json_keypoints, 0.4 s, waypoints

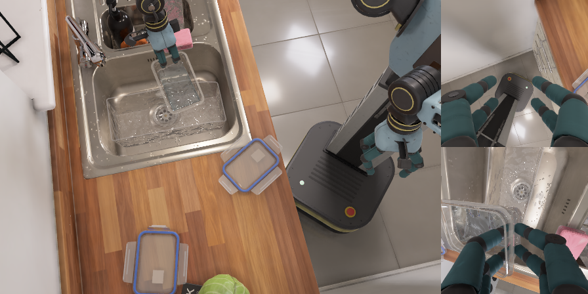R 274 -648 1013, 10 17 -98, -53 -82 -20, 0, tips 18 -6 131, 19 7 130, -19 7 130, -19 -7 131. L 292 -35 1163, 22 27 -94, 42 -89 -16, 49, tips 19 32 130, 19 -33 131, -19 -33 131, -19 33 131. Camera 681 -208 1972, -27 -17 -95, -54 84 0
{"right": {"points": [261.6, -668.2, 1130.9, 279.3, -639.8, 1015.2, 268.7, -656.2, 1011.3], "thumb": [18.4, -5.9, 130.6], "index": [18.6, 7.2, 130.0], "middle": [-18.6, 6.7, 130.4], "ring": [-18.6, -6.5, 130.8]}, "left": {"points": [265.6, -66.6, 1276.1, 306.2, -65.7, 1158.0, 277.1, -3.8, 1168.8], "thumb": [18.6, 32.4, 130.4], "index": [18.6, -33.0, 130.9], "middle": [-18.6, -32.5, 130.6], "ring": [-18.6, 33.4, 130.6]}}

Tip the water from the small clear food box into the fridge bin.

{"right": {"points": [247.1, -707.8, 1131.4, 255.9, -693.9, 1012.1, 244.8, -710.5, 1011.0], "thumb": [18.4, 18.4, 115.1], "index": [18.6, -25.8, 105.7], "middle": [-18.6, -26.4, 107.3], "ring": [-18.6, 29.5, 102.8]}, "left": {"points": [265.5, -66.5, 1276.2, 306.2, -65.8, 1158.0, 276.8, -3.4, 1168.9], "thumb": [18.6, 32.5, 130.4], "index": [18.6, -33.3, 131.0], "middle": [-18.6, -32.2, 130.7], "ring": [-18.6, 33.8, 130.5]}}
